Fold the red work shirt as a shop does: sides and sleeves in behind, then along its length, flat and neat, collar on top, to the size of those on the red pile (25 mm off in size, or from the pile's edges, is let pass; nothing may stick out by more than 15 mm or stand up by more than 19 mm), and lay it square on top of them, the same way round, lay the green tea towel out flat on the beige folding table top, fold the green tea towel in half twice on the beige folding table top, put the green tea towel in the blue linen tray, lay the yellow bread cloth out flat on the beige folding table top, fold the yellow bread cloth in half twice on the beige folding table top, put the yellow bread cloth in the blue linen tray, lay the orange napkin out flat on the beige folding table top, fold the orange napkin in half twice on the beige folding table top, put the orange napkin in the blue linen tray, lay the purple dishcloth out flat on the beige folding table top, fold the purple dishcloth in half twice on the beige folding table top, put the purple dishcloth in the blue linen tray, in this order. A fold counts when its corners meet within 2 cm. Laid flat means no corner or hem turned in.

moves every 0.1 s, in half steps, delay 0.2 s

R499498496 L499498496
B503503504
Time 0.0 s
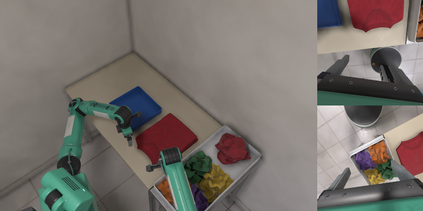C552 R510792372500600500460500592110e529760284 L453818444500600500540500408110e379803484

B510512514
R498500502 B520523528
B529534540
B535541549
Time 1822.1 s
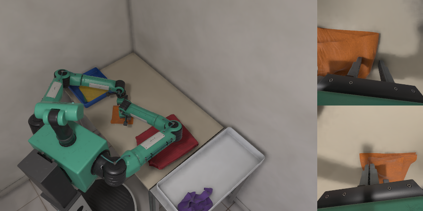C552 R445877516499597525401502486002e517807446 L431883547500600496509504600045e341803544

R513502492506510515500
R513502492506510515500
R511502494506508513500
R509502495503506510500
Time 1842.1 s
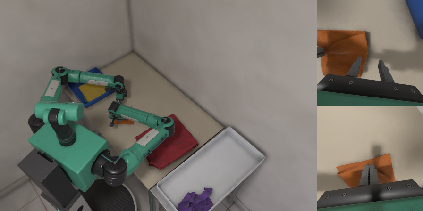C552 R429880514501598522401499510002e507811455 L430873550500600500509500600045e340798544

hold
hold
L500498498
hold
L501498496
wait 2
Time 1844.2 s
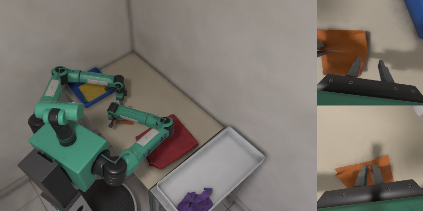C552 R427880513501597523401499510016e506811456 L431872550500600500509500600045e340797544

R482496498
R482498498
R479498497500498500503
R479498497
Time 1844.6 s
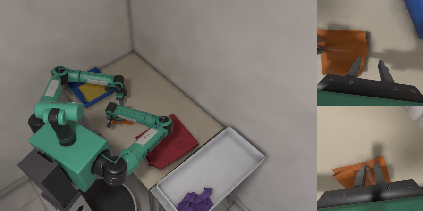C552 R423880513501597523401499511022e503812458 L431872550500600500509500600045e340797544

R481498496
R485496496
R487492496500500502503
R491488495
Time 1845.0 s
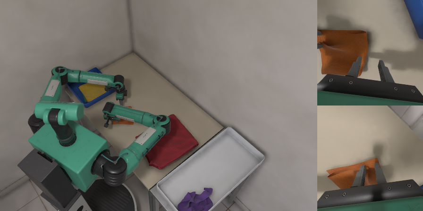C552 R420880513501597523401499510025e501812459 L430872550500600500509500600045e340797544

R495486495
R499482492
R501480490500500500503
R503480490
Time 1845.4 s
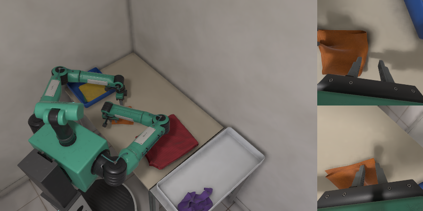C552 R418878512501597523401498510028e500811460 L431872550500600500509500600045e340797544

R503480492
R501480492
R501478492500500500503
R501480490
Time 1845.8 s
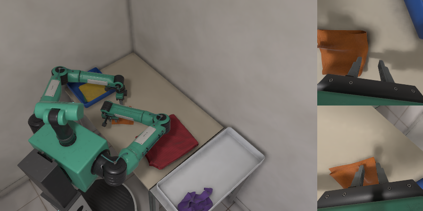C552 R418874511501597523401498510031e502809460 L431872550500600500509500600045e340797544

R503480490
R503482492
R503484494
R501490494
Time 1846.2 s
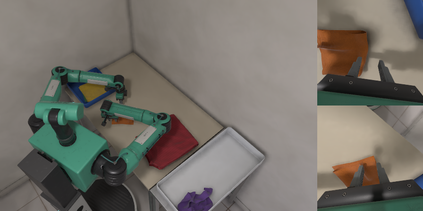C552 R418870509501597522401498510034e502806460 L431872550500600500509500600045e340797544

R501492494
hold
hold
hold
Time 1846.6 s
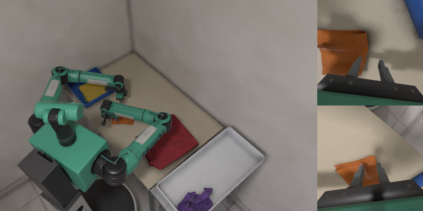C552 R418868508501597522401498510034e503806459 L431872550500600500509500600045e340797544

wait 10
R502502500500500500503 L499500496
R502504502498500498490 L499504494
R505510503496498499500 L499508492
R505514505496498499478 L499512490
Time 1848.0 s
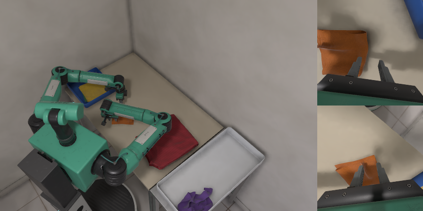C552 R419868508501597522401498510037e503806459 L430872550500600500509500600045e340797544

R507518507494496499500 L500518488
R507522507492496499495 L500522486
R509524505 L500524486
R509522505498498500500 L500522488
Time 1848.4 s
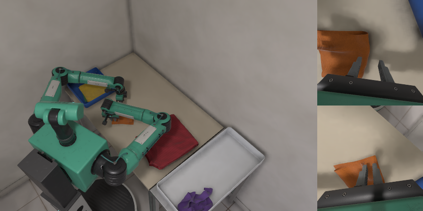C552 R420872510501598518400500508007e502807460 L430876548500600500509500600045e340800544

R507520505 L501520490498500500500
R504518501500500500493 L501518492
R504512499 L501512494498500500500e508504499
R504506499 L499506496
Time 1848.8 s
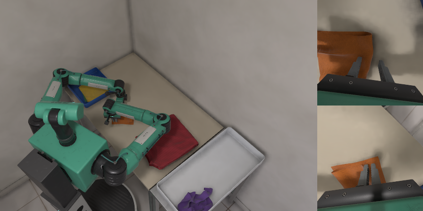C552 R421877512501599516400500507007e502809460 L430880547500600499509501600045e340802544

L500502498
hold
hold
hold
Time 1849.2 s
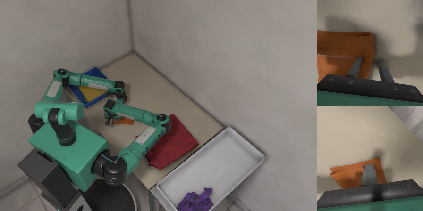C552 R422879512501599516400500507000e501810459 L430882546500600498509502600045e341802544

hold
L500502498
L500504498
L500506498
L500508498
hold
L500506498
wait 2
R500498498
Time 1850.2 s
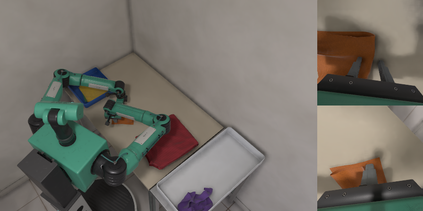C552 R422879512501599516400500507000e501810459 L430883546500600498509502600045e341802544

L500504498
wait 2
R500500498
R500502498
R500506498
R500510498
R502510498
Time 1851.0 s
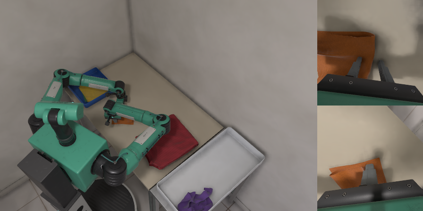C552 R421879512501599516400500507000e501810459 L430883546500600498509502600045e341802544

R502508498
R500506498
R500504498
R500502498
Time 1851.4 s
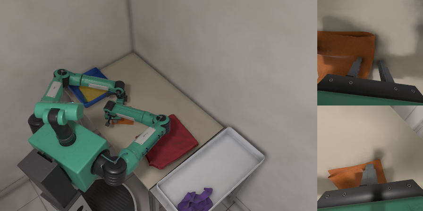C552 R422882512501599516400500507000e501811459 L430883546500600498509502600045e341802544

hold
hold
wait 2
R500498498500500498500
R498498498499500496500
